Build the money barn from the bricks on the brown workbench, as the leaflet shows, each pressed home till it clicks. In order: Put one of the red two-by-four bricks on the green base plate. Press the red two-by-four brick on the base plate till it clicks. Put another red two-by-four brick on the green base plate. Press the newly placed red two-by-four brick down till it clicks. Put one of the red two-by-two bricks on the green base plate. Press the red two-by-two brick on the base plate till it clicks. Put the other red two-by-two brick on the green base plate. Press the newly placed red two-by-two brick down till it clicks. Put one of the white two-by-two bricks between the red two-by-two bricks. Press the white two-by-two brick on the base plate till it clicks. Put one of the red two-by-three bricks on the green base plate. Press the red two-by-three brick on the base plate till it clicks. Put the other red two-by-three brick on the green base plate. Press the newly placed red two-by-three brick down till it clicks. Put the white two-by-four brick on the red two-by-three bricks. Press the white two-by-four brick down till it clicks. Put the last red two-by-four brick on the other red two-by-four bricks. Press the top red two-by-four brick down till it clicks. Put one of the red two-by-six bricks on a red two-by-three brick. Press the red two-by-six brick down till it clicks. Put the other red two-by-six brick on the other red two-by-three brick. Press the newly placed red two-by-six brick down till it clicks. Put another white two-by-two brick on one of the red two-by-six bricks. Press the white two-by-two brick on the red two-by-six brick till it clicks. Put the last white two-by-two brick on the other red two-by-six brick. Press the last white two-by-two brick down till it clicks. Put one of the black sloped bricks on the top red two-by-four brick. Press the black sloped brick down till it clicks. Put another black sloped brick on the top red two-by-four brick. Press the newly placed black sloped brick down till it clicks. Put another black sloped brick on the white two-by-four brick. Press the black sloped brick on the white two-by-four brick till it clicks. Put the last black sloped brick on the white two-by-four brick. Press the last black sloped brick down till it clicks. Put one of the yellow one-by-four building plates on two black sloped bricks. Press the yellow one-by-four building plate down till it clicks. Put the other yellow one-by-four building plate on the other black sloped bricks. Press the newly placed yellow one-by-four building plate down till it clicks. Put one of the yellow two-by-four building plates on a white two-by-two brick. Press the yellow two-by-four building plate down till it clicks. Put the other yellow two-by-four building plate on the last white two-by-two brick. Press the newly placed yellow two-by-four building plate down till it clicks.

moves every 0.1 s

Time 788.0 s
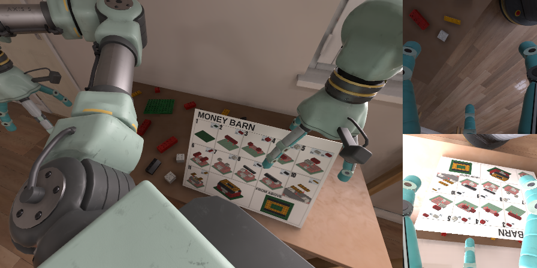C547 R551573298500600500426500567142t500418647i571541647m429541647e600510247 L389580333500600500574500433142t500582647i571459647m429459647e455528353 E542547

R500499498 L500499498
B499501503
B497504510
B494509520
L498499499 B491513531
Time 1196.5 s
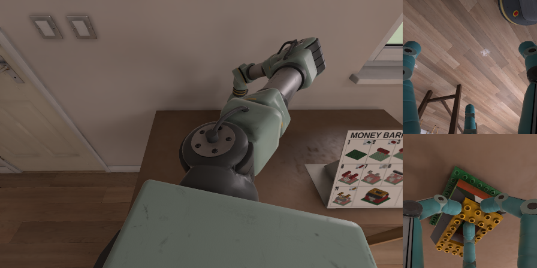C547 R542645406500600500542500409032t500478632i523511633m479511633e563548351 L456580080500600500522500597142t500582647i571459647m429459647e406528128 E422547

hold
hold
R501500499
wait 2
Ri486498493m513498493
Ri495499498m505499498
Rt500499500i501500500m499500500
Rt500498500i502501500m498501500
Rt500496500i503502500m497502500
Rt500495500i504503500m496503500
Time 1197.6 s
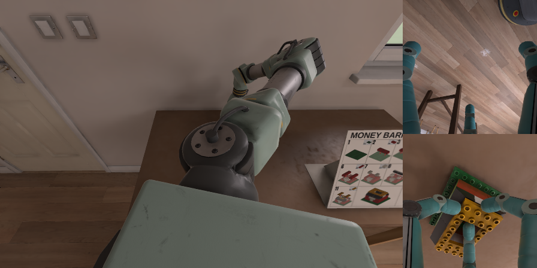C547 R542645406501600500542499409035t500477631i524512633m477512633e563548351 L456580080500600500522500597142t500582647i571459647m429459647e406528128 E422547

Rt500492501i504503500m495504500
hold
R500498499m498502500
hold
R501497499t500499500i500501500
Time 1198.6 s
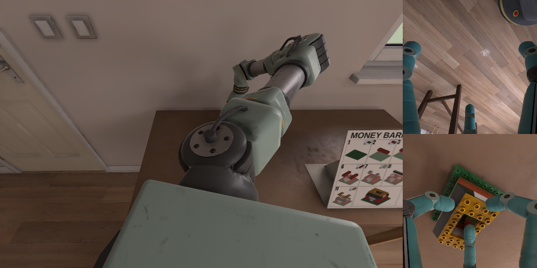C547 R542640406500600500542500409048t500468632i528516633m472515633e564545350 L456580080500600500522500597142t500582647i571459647m429459647e406528128 E422547

R508486488e513492488
R507493491500500500500
hold
R502499498
hold
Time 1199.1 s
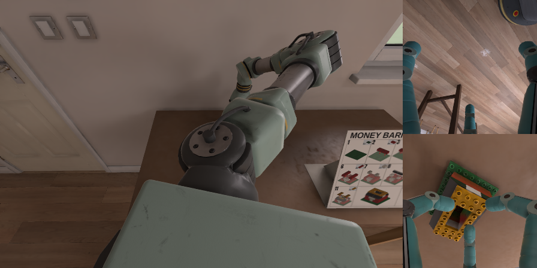C547 R544637403500600500542500409048t500468632i528516633m472515633e567542347 L456581080500600500522500598142t500582647i571459647m429459647e406528128 E422547

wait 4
R502499500
hold
hold
hold
Rt500507501i494497503m506497503
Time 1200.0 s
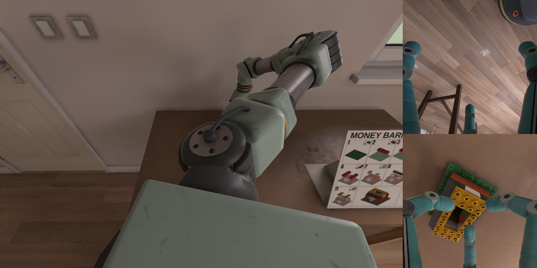C547 R545637403500600500542500409048t500468632i528516633m472515633e567543347 L456581080500600500522500597142t500582647i571459647m429459647e406528128 E422547

Rt500509505
Rt500506507i494497503m506497503
Rt500508505i494496502m506497502
Rt500511502i494496502m506497502
Rt500513500i494496502m506496502
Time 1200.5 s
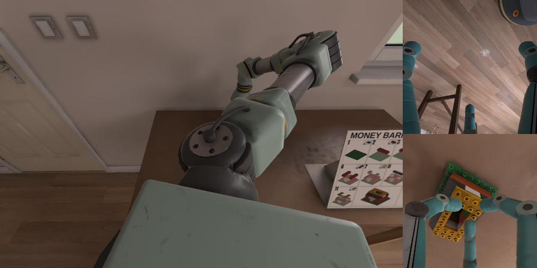C547 R545637403500600500542500409028t500480639i520511637m480511637e567543347 L456581080500600500522500597142t500582647i571459647m429459647e406528128 E422547

Rt500514499i494496502m506496502
Rt500514497i494496501m506496501
Rt500513496i494496501m506497501
Rt500508498i493497501m507497501
Rt500503501i493497501m507497501
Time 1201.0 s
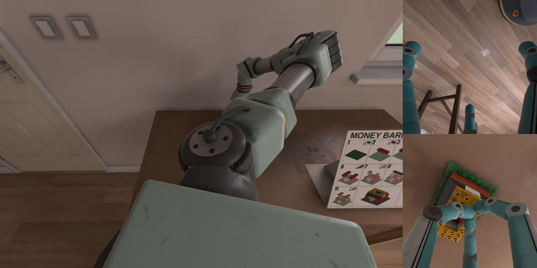C547 R545637403500600500542500409002t500500636i512507640m488507640e567543347 L456581080500600500522500597142t500582647i571459647m429459647e406528128 E422547

Rt500500503i493496501m506496501
Rt500500503m506496500
Rt500500502i494496500m506496500
R500501499t500500502i493496500m507496500
R500505499t500498503i494497500m506497500
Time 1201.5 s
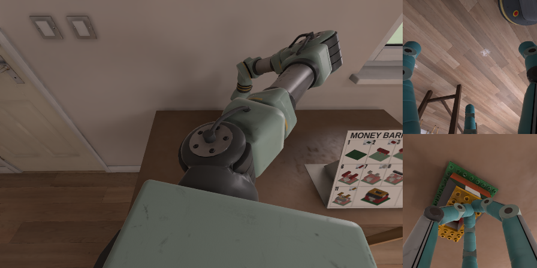C547 R545637403500600500542500409000t500498641i510505645m490505645e567543347 L456581080500600500522500597142t500582647i571459647m429459647e406528128 E422547

R500511499t500496504i496498501m504498501
R500516499
R501517499i495499499
R501520500i491498497m508498498
R500520501i488499496m511499497
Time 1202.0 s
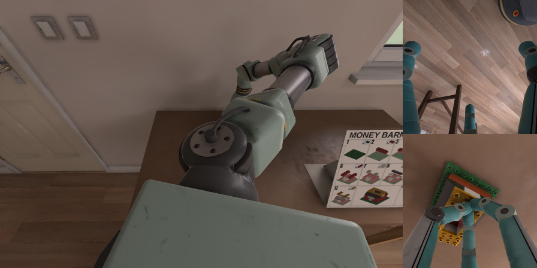C547 R545640404500600501542501409000t500495645i510502646m491502646e567545349 L456581081500600500522500597142t500582647i571459647m429459647e406529130 E422547

Ri487502497m512502498
R501515502i486505498m513504498
R501506502i487506499m513506499
R502502502i487506498
Ri499500499m501498498
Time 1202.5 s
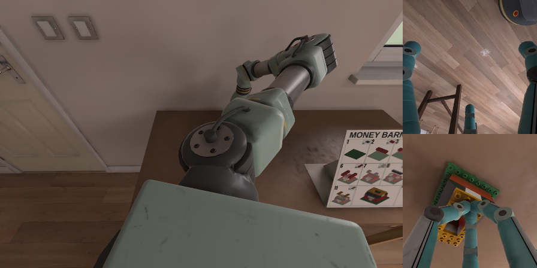C547 R545640404500600501542500409000t500493646i505505646m494506648e566544349 L457581081500600500522500597142t500582647i571459647m429459647e406528129 E422547

R501502498t500501500i499498498m500497498
Ri500498499
hold
Rt500503500
R501500499t500497496i506503495m494503494
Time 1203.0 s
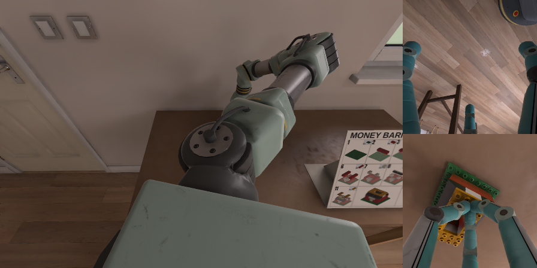C547 R545640403500600501542501409000t500493646i507504646m493505647e566544348 L456581080500600500522500597142t500582647i571459647m429459647e406528128 E422547

R501489498t500476489i522512491m479512490
R500474496t500464492i525514499m475514499e506486492
R496454485t500465504i533519505m467519505e511472484
R492442471t500468508i530518507m470517507e516462474
R488439456t500472507i529517503m471516503e519456466
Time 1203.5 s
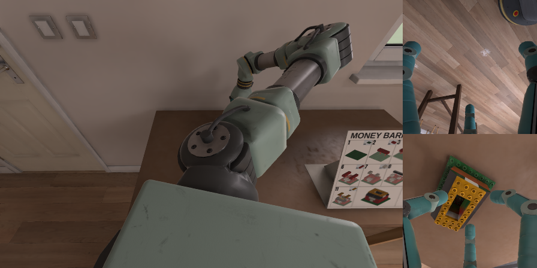C547 R543629399500600500542500409078t500452645i540523646m460524646e569536343 L456580080500600500522500597142t500582647i571459647m429459647e406528128 E422547

R485443446t500472502i526515500m474515500
R483453442t500476500i522512499m478512499
R483463443i514508499m486508499
R486478452
R489489463t500497500
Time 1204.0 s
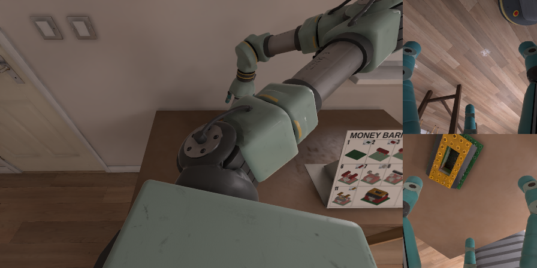C547 R536610378500600501542501409142t500419647i571541646m429541646e576520328 L456581080500600500522500597142t500582647i571459647m429459647e406528128 E422547

R494497478
R497499489
R500500497
hold
hold
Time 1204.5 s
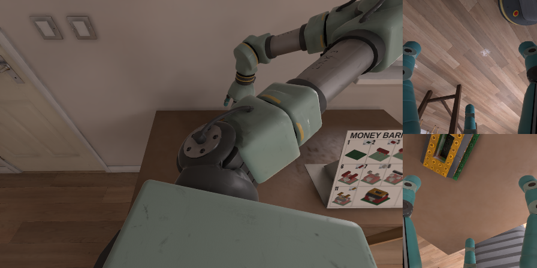C547 R534609372500600501542500409142t500418647i571541646m429541646e577519325 L456581080500600500522500597142t500582647i571459647m429459647e406528128 E422547

hold
hold
hold
hold
hold
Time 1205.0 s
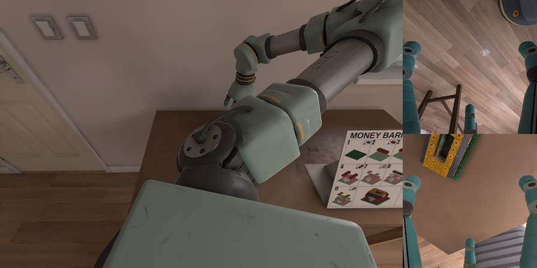C547 R534609372500600500542500409142t500418647i571541646m429541646e577519325 L456581080500600500522500597142t500582647i571459647m429459647e406528128 E422547

hold
hold
hold
hold
hold
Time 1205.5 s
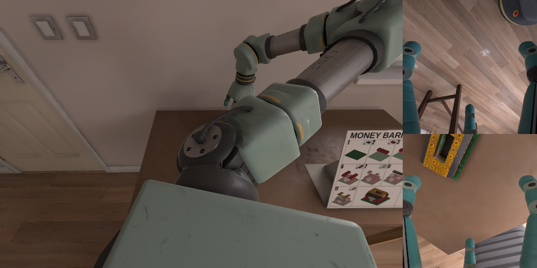C547 R534609372500600500542500409142t500418647i571541646m429541646e577519325 L456581080500600500522500597142t500582647i571459647m429459647e406528128 E422547

done
